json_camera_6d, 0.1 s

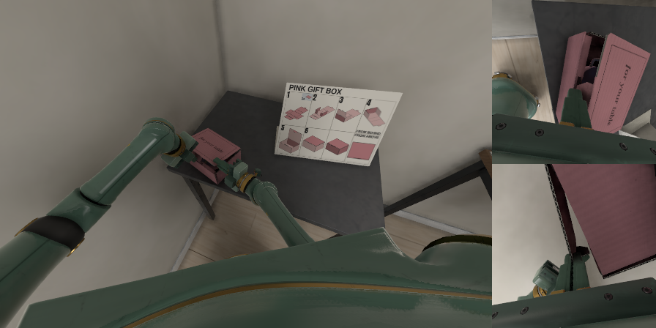R -107 -8 607, -79 -51 35, -14 69 71, 2. L -201 -21 622, 12 25 96, 61 -78 13, 0. Base. Camera 1461, 0 -57 -82
{"right": {"position": [-0.107, -0.008, 0.607], "rotation": [0.604, -0.507, 0.615, -0.136, 0.695, 0.706], "gripper": 0.002}, "left": {"position": [-0.201, -0.021, 0.622], "rotation": [-0.783, -0.570, 0.248, 0.609, -0.783, 0.126], "gripper": 0.000}, "base": [0.000, 0.000, 0.000]}

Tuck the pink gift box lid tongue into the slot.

{"right": {"position": [-0.107, -0.007, 0.607], "rotation": [0.598, -0.512, 0.617, -0.133, 0.696, 0.706], "gripper": 0.000}, "left": {"position": [-0.198, -0.021, 0.626], "rotation": [-0.784, -0.570, 0.248, 0.609, -0.783, 0.125], "gripper": 0.001}, "base": [0.000, 0.000, 0.000]}
